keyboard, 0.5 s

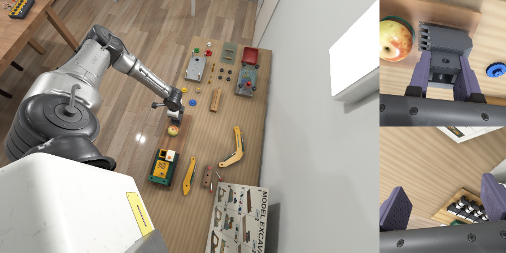R 30 726 -314, -1 100 -2, 50 -1 -86, 94. L -76 842 395, 0 100 0, 24 0 97, 32. Base. Head 61 69. Camera 937, 0 93 36, 100 0 0

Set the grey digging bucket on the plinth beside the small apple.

L> f2 z26
